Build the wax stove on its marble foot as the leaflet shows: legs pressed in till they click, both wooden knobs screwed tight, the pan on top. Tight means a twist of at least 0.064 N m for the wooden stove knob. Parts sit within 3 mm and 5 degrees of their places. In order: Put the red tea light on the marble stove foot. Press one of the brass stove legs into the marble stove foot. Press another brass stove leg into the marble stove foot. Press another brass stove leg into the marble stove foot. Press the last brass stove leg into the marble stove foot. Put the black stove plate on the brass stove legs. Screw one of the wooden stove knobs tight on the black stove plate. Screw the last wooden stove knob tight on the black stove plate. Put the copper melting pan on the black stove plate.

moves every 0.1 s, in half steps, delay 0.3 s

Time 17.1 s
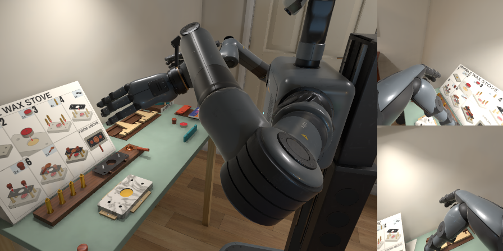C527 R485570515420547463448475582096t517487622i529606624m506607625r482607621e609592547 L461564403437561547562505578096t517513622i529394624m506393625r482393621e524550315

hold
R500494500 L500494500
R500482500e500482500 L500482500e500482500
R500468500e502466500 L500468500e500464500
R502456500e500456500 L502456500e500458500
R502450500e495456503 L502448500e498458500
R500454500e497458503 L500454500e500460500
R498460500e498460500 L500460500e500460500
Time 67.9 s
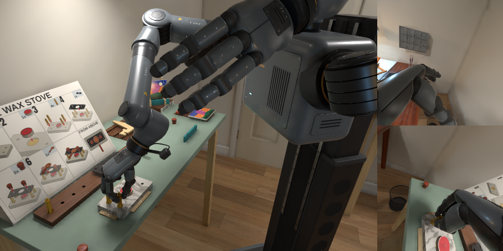C527 R454630393497600501414497449004t517537624i524558624m506556625r487542559e473527475 L498523332422561514521505598096t517513622i529394623m506393625r482393621e625503324

Rt501508498m500496499r500501499
hold
Rr500501498
Rm500496498
hold
R502498500
R502494500
R500494500
hold
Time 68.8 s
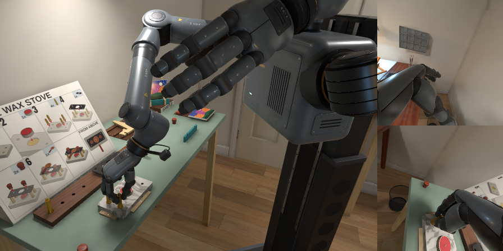C527 R454631393496600500414497449003t517537624i524558625m506555625r486543557e473528475 L498523332422561514521505598096t517513622i529394623m506393625r482393621e625503324

hold
R502498500t501504499i500497499m500498499
Rt500501500i500499500m500499500
R500482500t500499500i500501500m500501500
R496464499t500498500i500502500m500502500
R478452497500504500500t500498500i500502500m500502500
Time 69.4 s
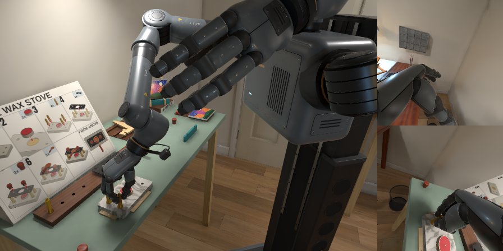C527 R454630393497600501414497449004t517537624i525558625m506556625r486543557e473527475 L498523332422561514521505598096t517513622i529394623m506393625r482393621e625503324

R452450492500508500500t500498500i500503500m500503500
R420466488500512498500t500492500i501508500m500508500r500498504
R396484486500516498500t500489500i501511500m500512500r500499505
R386496486500518498500i501507500r500499505
R387500484499518498500r500499506
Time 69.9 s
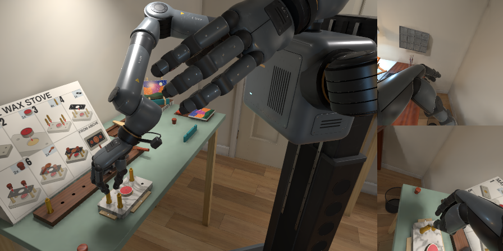C527 R447620391497600500412497452011t517534624i525562625m506559625r486543557e473522477 L498523332422561514521505598096t517513622i529394623m506393625r482393621e625503324

R390502485499518498500t500498499m500501499r500499505
R403508486499516498500
R424518489498512500500r500500502
R448522493500508502500
R476516498
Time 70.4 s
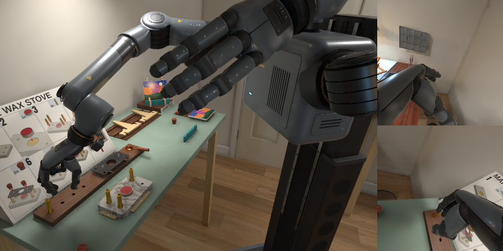C527 R416619387500600501405500468030t517524624i526570625m506570625r487540565e472529468 L498523332422561514521505598096t517513622i529394623m506393625r482393621e625503324

R494506500500502502500
hold
hold
R500512500
R498524500
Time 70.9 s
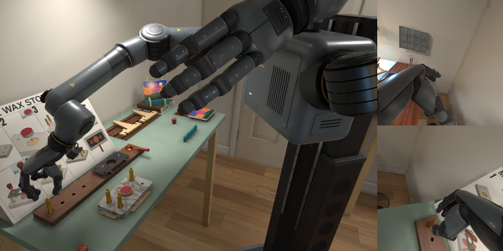C527 R407623386500600501404500473030t517523623i526570625m506570624r487540567e473536461 L498523332422561514521505598096t517513622i529394623m506393625r482393621e625503324

R498534500
R500536500t500502500i500496499m500498500
R500526500t500504500i499494499m500496500
R500514500498500500500t500504500i500495500m500496500
Rt500504500m500496500
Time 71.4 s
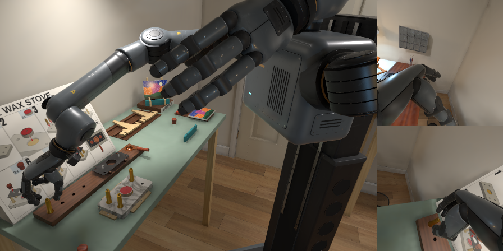C527 R407628386500600501404500473030t517523623i526570625m506570624r487540567e473539460 L498523332422561514521505598096t517513622i529394623m506393625r482393621e625503324

Rt501500500i500501500m500500501
Rt501504499i500499499m500498499r500500498
Rt500503500i500495500m500496500r500499500
Ri500497500m500495500r500500501
Rt499502501i500497501r500500501
Rt500503500i500496500m500495500
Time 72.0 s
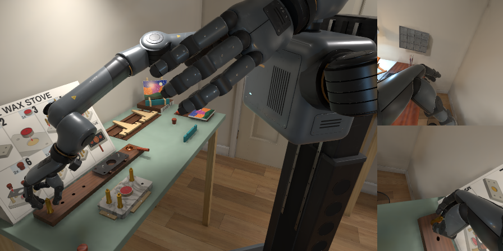C527 R407631386500600500404500473021t517528623i525565624m506565625r487540566e473542459 L498523332422561514521505598096t517513622i529394623m506393625r482393621e625503324

Rt500504500m500495500
Rt500505500i499494500m500495500
Rm500495500
Rt500499500i500495500m500499500
Rt500503499i500498499m500498499
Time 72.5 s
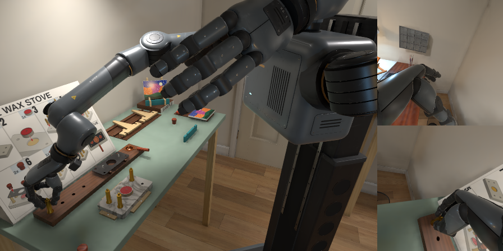C527 R407631386500600500404500473008t517533623i524558624m506557625r487540567e473542459 L498523332422561514521505598096t517513622i529394623m506393625r482393621e625503324

Rt501508497i500497498m500497498r500500497
Rt501510497
Ri500497499r500500497
R500498500i500496499m500496498r500500497
R500490500r500500497
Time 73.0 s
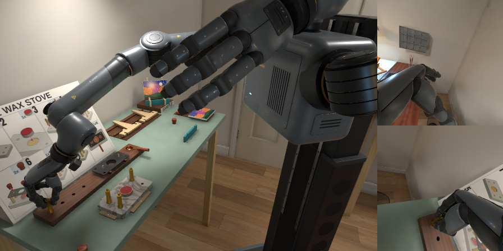C527 R407631386500600500404500473005t517534623i524556625m506555625r487540565e473542459 L498523332422561514521505598096t517513622i529394623m506393625r482393621e625503324

R500482500r500500497
R502474500500504500500
R505468503500510500500r500500497
R518458511500524500500
R536450519500538500500
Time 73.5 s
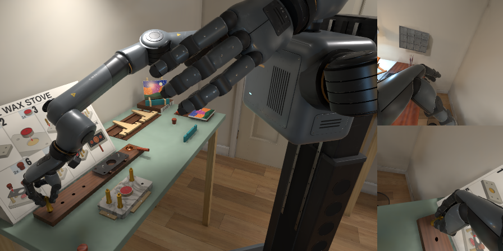C527 R407628386500600500404500473004t517535623i524556625m506555624r487540561e473541460 L498523332422561514521505598096t517513622i529394623m506393625r482393621e625503324

R562454534502556500500r500501498
R585466546502572499500
R596482553502582499500
R599494556502590499500r500502499e505476487
R601500558502592499500e504488484
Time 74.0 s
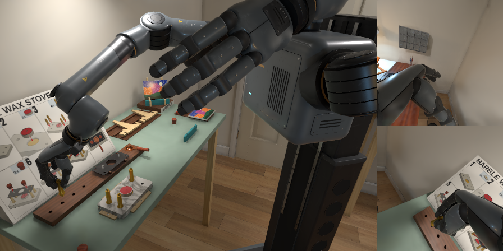C527 R417617392499600500400499509004t517535623i524556625m506555624r487541557e473528462 L498523332422561514521505598096t517513622i529394623m506393625r482393621e625503324

R601500557502592499500
R601504557503590497500
R599510556503586497500
R590524552503576497500
R577536544500564498500
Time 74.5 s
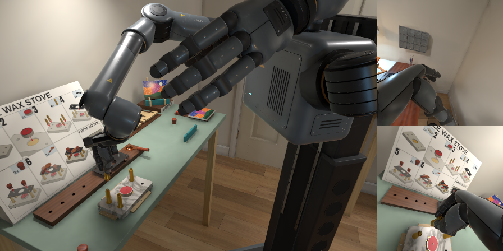C527 R444615407499600500440500580004t517535623i524556625m506555624r486543556e474523461 L498523332422561514521505598096t517513622i529394623m506393625r482393621e625503324

R551546527500546498500
R526546513501530496500
R509528504500514498500
hold
hold
